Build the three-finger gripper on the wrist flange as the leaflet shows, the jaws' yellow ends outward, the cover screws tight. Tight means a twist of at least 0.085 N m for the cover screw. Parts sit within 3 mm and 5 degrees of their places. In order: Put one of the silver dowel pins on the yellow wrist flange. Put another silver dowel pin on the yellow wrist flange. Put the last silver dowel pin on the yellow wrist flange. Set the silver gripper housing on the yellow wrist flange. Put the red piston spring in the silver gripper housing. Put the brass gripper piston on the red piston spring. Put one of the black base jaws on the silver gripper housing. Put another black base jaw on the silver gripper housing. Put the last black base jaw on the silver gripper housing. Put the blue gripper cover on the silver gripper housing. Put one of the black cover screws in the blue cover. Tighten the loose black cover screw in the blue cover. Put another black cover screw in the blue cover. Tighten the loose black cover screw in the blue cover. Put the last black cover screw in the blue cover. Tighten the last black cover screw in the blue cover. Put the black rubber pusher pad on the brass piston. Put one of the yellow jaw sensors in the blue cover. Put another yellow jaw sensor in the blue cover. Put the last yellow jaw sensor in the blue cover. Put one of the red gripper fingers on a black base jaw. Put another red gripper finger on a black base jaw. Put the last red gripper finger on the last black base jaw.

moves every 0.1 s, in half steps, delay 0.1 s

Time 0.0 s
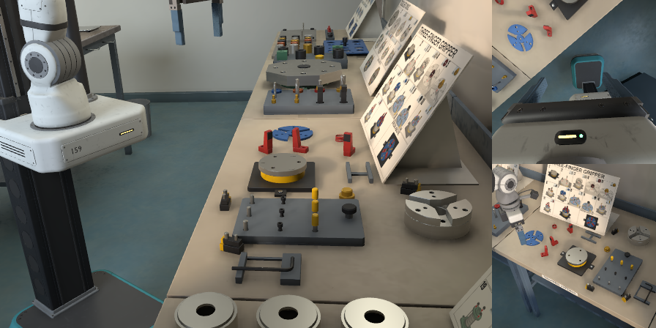C523 R472543547500600500436500423110e387456573

hold
B503500501
B509500502
B518500505
B527500508
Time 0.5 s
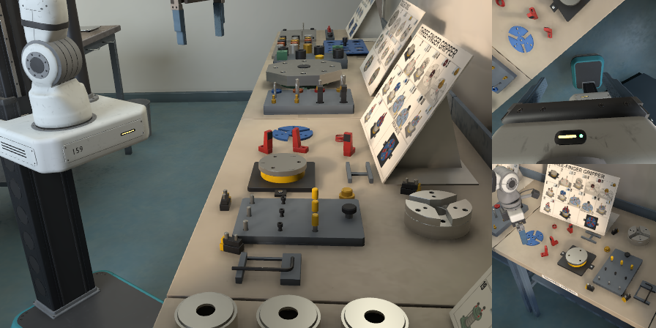C523 R474543545500600500436500423110e388456572

B535501512
B542501516
B547501517
B550501517
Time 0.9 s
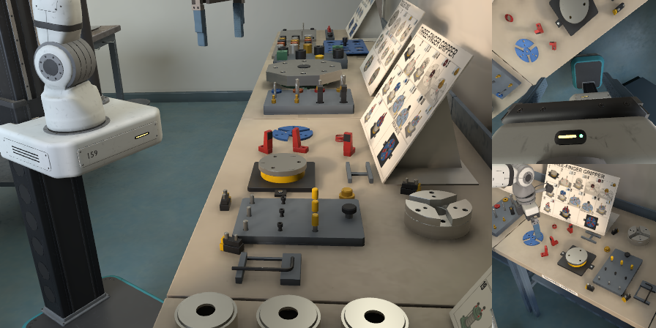C523 R487543538500600500438500422110e399456563

B551501518
B550501518
B547502517
B543502516
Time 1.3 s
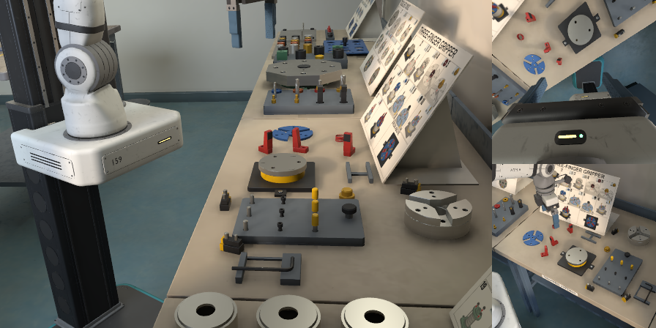C523 R504543529500600500441500420110e416456551

B536502512
B528503508
B519503503
B509504498
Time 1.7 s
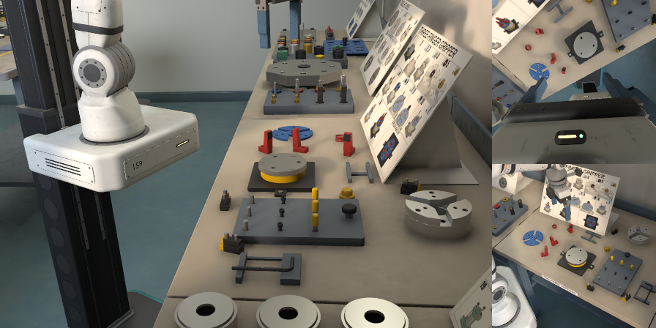C523 R517543525500600500444500417110e428456543

hold
hold
hold
hold
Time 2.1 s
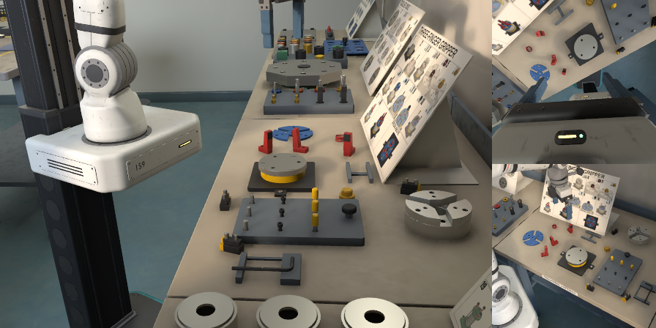C523 R518543524500600500444500417110e430456542

hold
hold
R493500482500500500460 B500500500
R485502462500500500460
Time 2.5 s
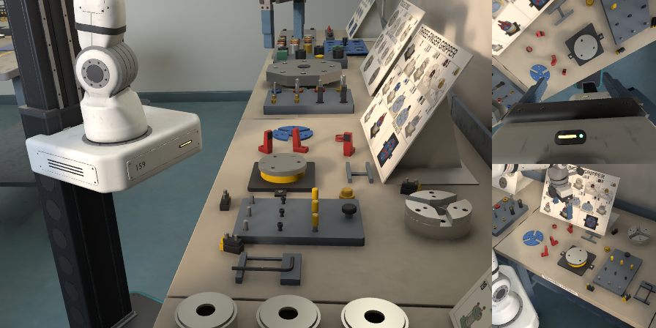C523 R518543524500600500444500417110e430456541

R476506439500502500460
R468510423500502500460
R461518411500502500460
R461528405500502500460
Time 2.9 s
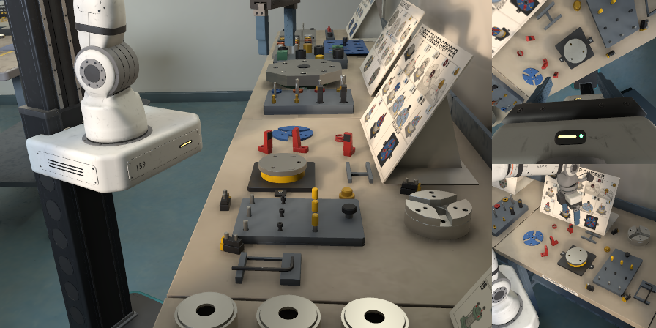C523 R512545510500600500443501418083e429456540

R463540407498502500460
R465552411498502500460
R467566419498502500460
R470576427498502502468
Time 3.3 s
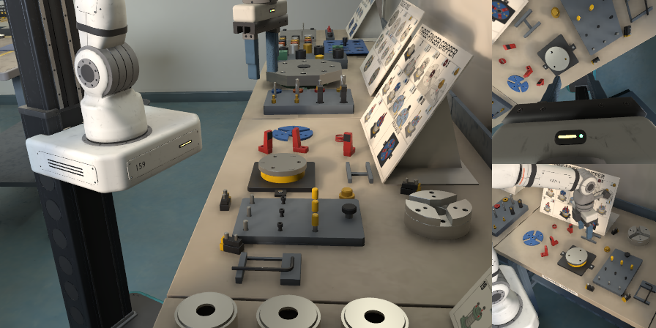C523 R505554491501600501442501419047e431456536

R476586439
R480594449
R485600460500502500500
R487604470
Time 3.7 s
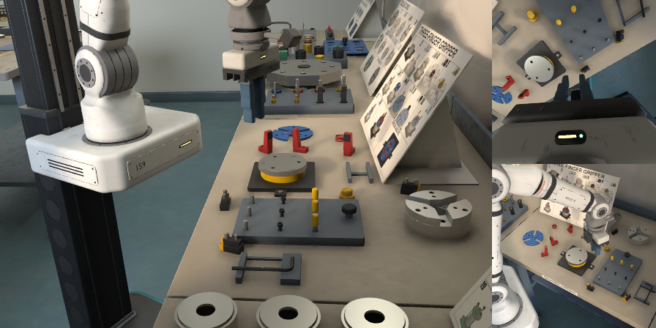C523 R500570479500600500441500419020e439459527

R491602478
R494598486498502500500
R496582492
R498566496
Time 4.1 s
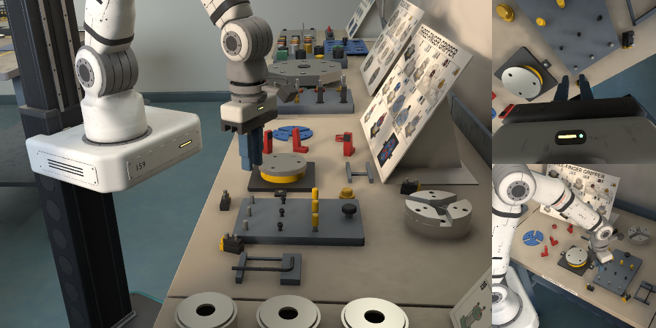C523 R498594474500600500440500420020e450464516

R500546498
R500532498
R500516500
R500506500
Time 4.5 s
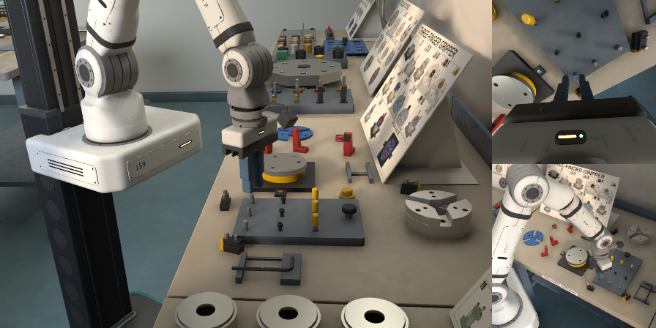C523 R498603474500600500440500420020e456469511

hold
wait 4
R498512500
R496524500500500498500
R496528500
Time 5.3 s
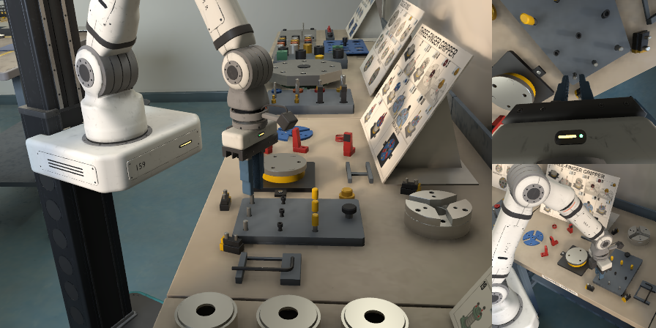C523 R498604474500600500440500420020e456469510

R498520500
R500510500
hold
hold
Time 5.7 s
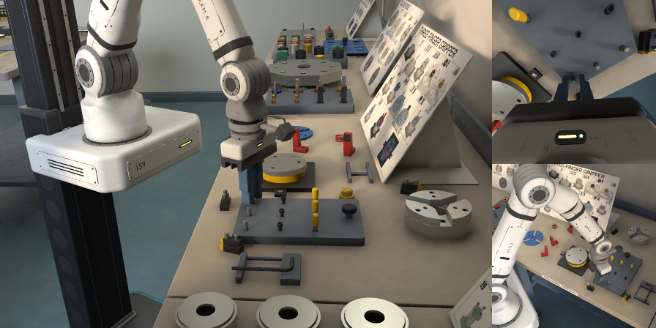C523 R497609474501600500440500420020e458471508

R500500502500500500480
hold
hold
hold
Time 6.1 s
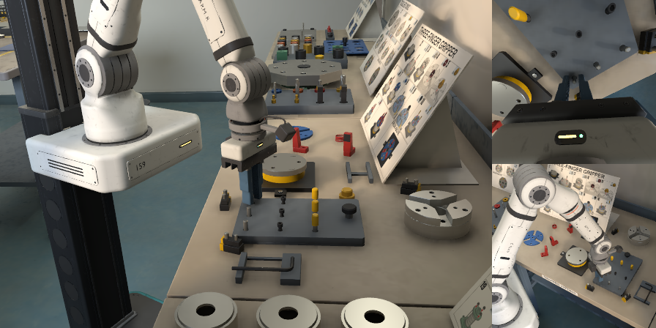C523 R497609474501600500440500420013e459471508

hold
hold
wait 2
R498480500
R500460502
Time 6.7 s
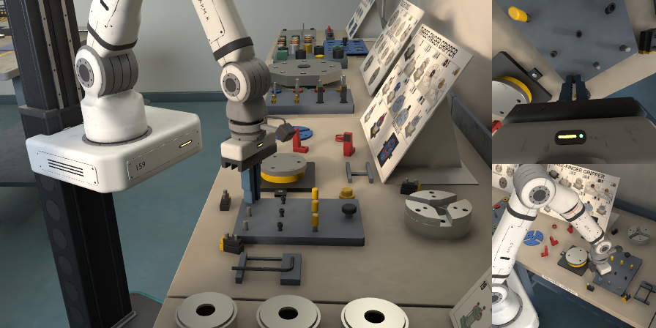C523 R497609474501600500440500420007e459471508

R504446512
R511446528
R524456555
R532468579
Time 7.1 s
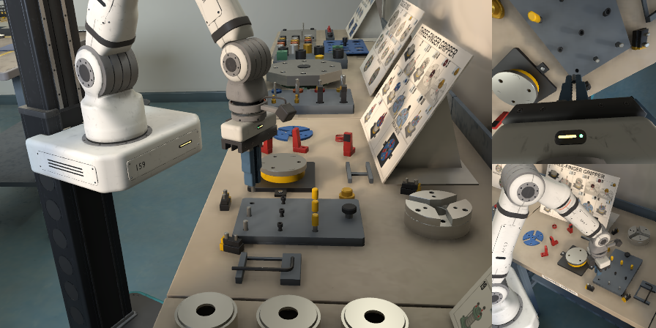C523 R498599476501600500440500420007e453467514

R537482591
R537492589
R532506575
R524516557
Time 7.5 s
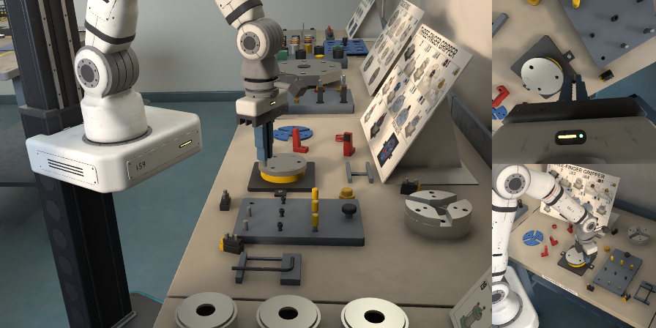C523 R505594494500600499440500420007e453464524

R513520534
R506516514
R502510504
R500506500
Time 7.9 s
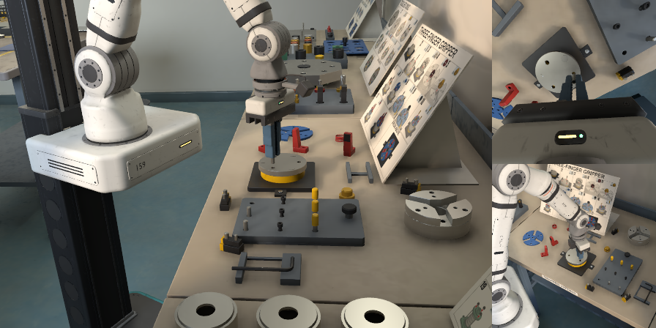C523 R509598502501600500440500420007e457465526

hold
hold
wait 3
R498502500
R498504502498500500500
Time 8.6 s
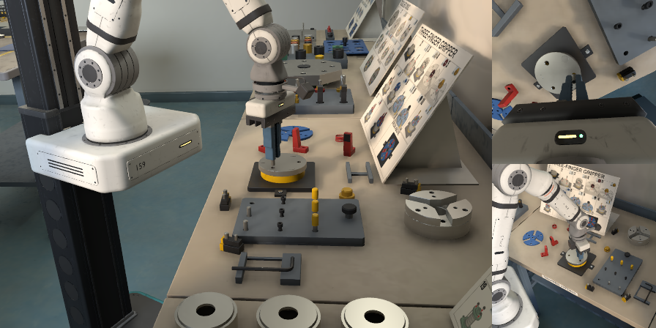C523 R509599502501600500440500420007e457465526

R498512502
R500516500
R502518500
R500518500
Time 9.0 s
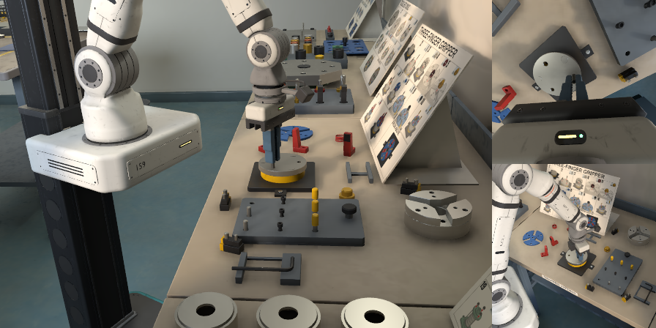C523 R509601502501600499440500420007e459466525

R500510500
hold
hold
R500500500500500500510
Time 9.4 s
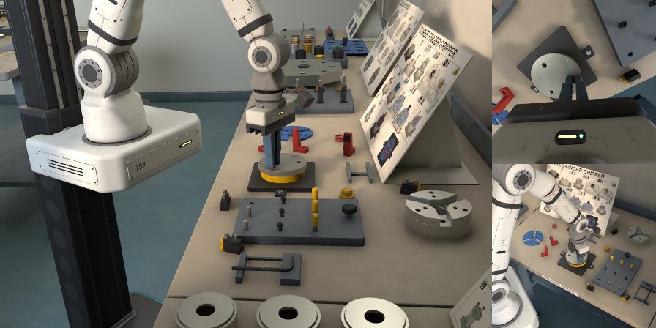C523 R509603502501600499440500420007e460467525

R500500500500500500508
hold
hold
R500500500
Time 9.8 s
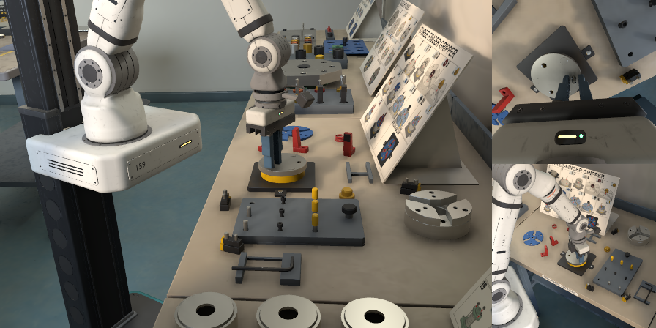C523 R509603502501600499440500420015e461467525

hold
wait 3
R500492500
R500484500
R500474500
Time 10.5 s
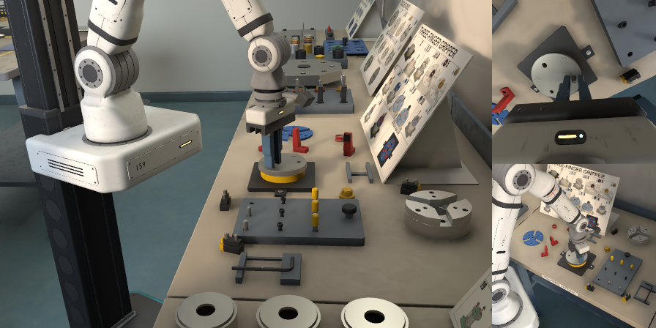C523 R509602502501600499440500420015e460467525

R498468498500500500505
R494462484
R487462464
R478472433
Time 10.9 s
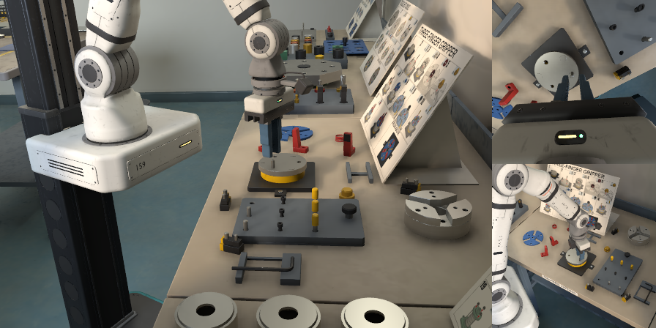C523 R508595500501600499440500420020e455464526

R471486409
R467498397
R467506395
R467514399500500502500
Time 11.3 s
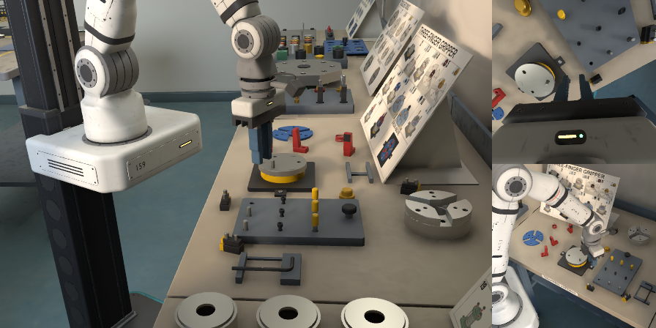C523 R502593481501600499440500420020e451464520

R469524405
R476536425
R484544448
R491538474
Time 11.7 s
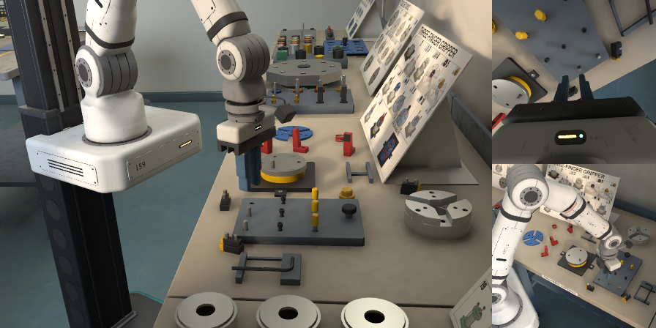C523 R496598464500600500440500420020e453468509

R498526490
R498512498500500500500
R500506500
hold
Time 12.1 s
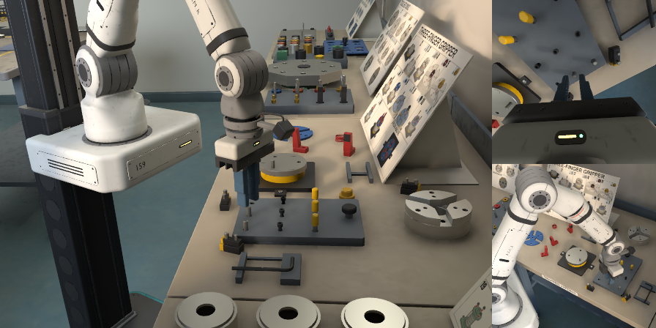C523 R495603461500600500440500420020e455471504

hold
hold
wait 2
R500512502
R500524502
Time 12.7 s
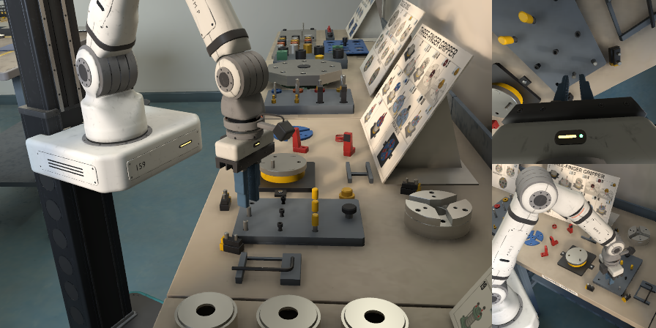C523 R496603461500600500440500420020e455472504

R500526500
R500520500
hold
hold
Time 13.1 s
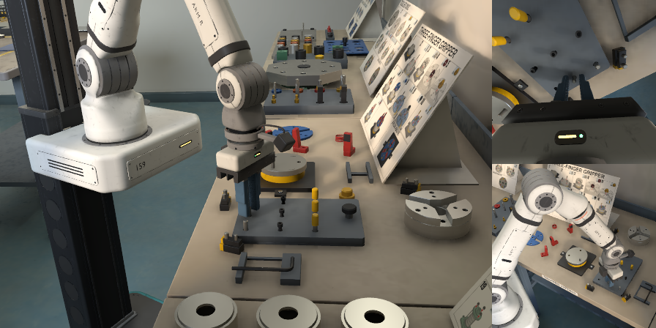C523 R496608461500600500440500420020e457474501

hold
R500500500500500500480
hold
hold
hold
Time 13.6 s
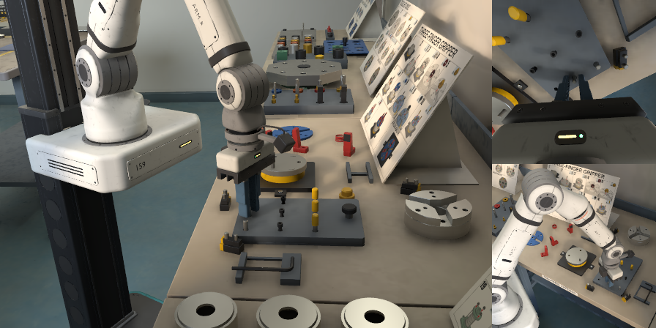C523 R496609462500600500440500420017e458474501

hold
hold
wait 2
R500480500
R500460502
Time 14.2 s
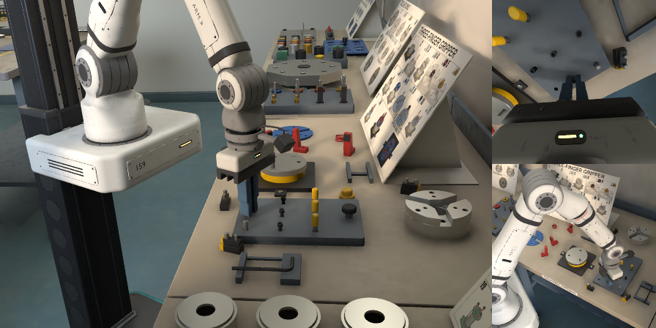C523 R496609461500600500440500420007e458474501

R506444512
R515442528
R532452553
R544464577
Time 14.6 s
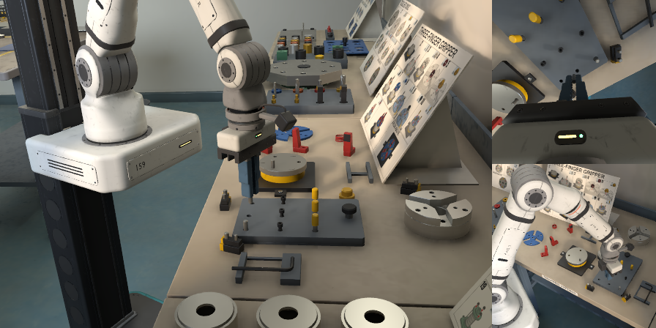C523 R497600463500600500440500420007e454469508

R553478590
R555488592
R555496592
R555498592
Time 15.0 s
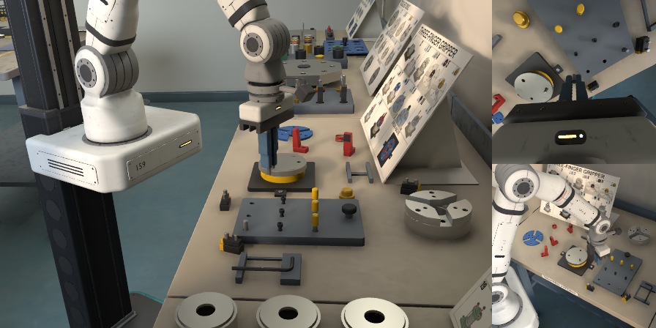C523 R506593479500600499440499420007e455466518

R555502592
R551504588
R542514573
R532522555
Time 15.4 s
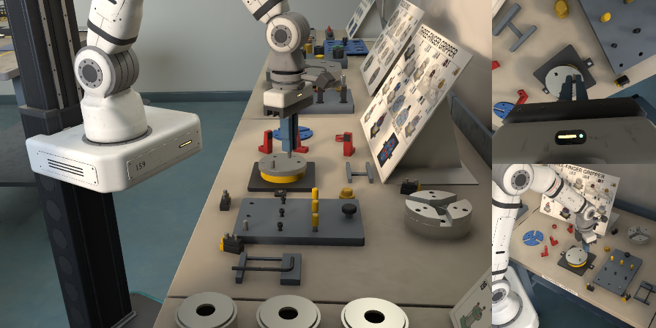C523 R519593501500600499440499420007e460466526

R519524531
R508520512
R502512502
R500506500
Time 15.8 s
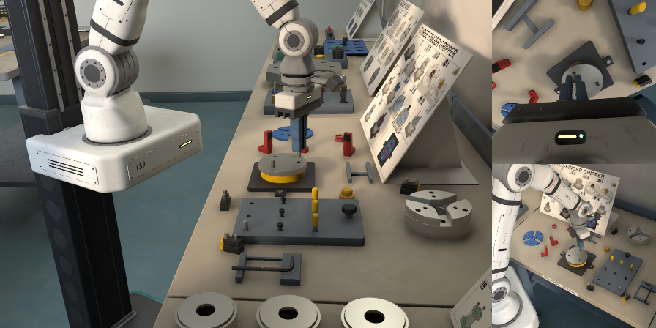C523 R523597508500600500440500420007e465468528

hold
hold
hold
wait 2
R500502500498500498500
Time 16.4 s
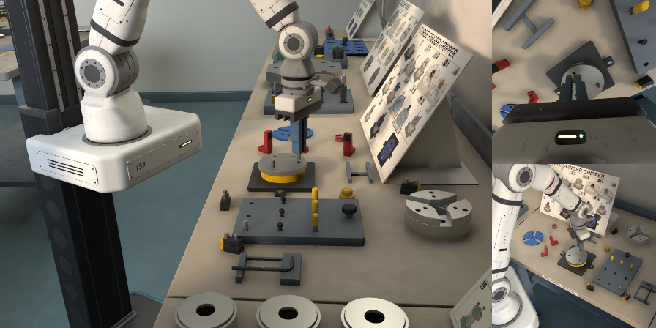C523 R523599509500600500440500420007e465469528

R500504500
R498510502
R498516500
R500520500
